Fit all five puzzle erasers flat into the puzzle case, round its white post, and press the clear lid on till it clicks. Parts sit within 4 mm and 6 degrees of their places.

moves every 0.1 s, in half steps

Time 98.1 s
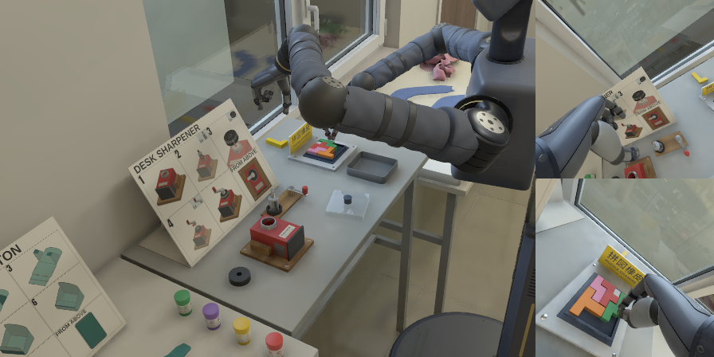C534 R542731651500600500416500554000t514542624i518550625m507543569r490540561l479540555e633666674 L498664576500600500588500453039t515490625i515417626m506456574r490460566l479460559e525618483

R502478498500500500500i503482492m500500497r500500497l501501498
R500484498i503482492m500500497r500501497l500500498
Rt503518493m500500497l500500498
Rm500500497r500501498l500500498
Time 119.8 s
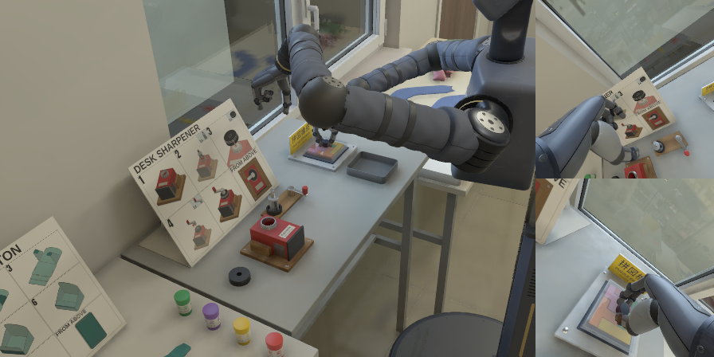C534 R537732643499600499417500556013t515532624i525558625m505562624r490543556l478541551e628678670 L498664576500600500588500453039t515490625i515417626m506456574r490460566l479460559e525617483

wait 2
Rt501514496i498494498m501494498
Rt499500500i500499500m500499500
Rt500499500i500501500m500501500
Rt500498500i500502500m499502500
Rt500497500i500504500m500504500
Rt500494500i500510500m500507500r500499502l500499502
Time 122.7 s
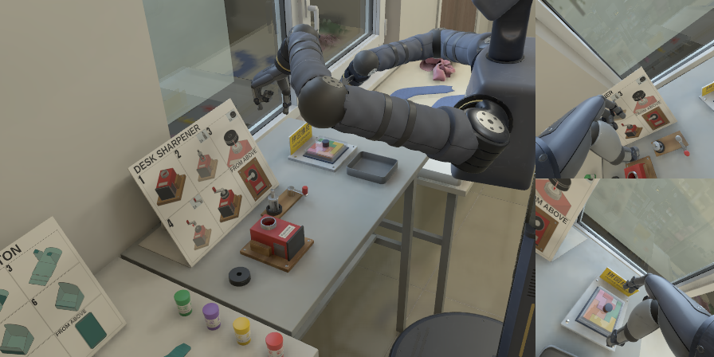C534 R544708639499600500417499556094t515493624i524602625m506602625r490541566l479538559e631668673 L498664576500600500588500453039t515490625i515417626m506456574r490460566l479460559e525617483

R577460460i500504499
R569482464t500497499
R548496476500500498500
R529500486
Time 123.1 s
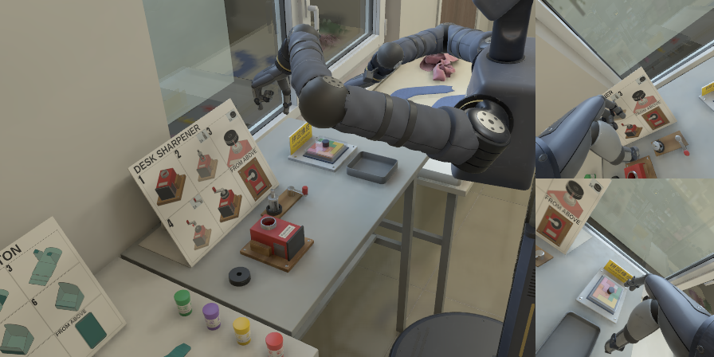C534 R558702631499600500417499556096t515488623i524605624m506606625r490541566l479538559e636666675 L499664576500600500588500453039t515490625i515417626m506456574r490460566l479460559e525617483

hold
hold
hold
hold
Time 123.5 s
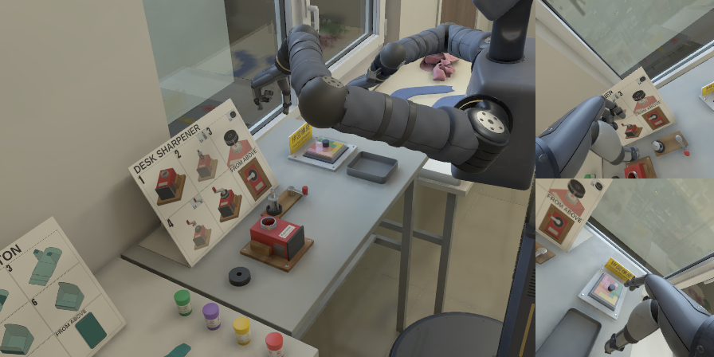C534 R560702631500600500417500556096t515488623i524605624m506606625r490541566l479538559e637666675 L498664576500600500588500453039t515490625i515417626m506456574r490460566l479460559e525617483

hold
hold
hold
hold
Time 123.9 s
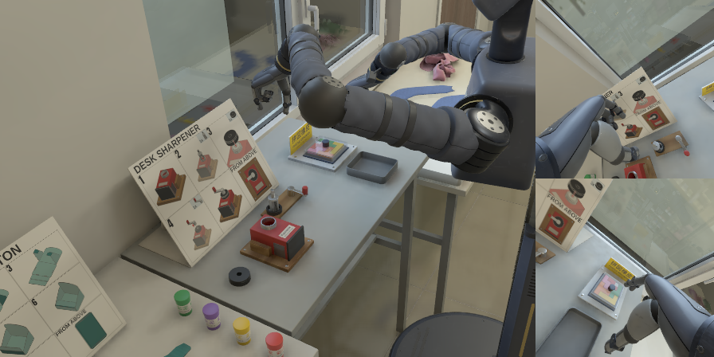C534 R560702631500600500417500556096t515488623i524605624m506606625r490541566l479538559e637666675 L498664576500600500588500453039t515490625i515417626m506456574r490460566l479460559e525617483

R502500500
hold
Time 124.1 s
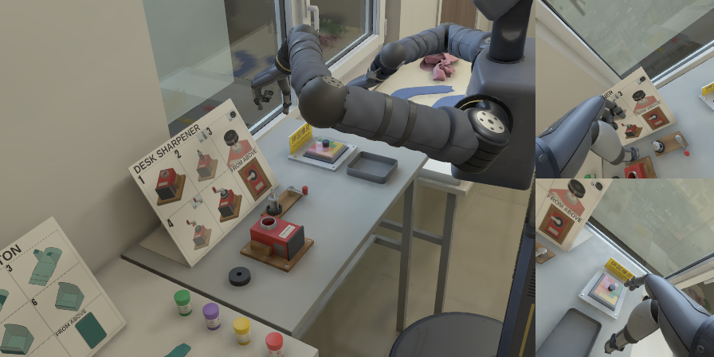C534 R560702631500600500417500556096t515488623i524605624m506606625r490541566l479538559e637666675 L498664576500600500588500453039t515490625i515417626m506456574r490460566l479460559e525617483

hold
hold
hold
hold
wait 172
done
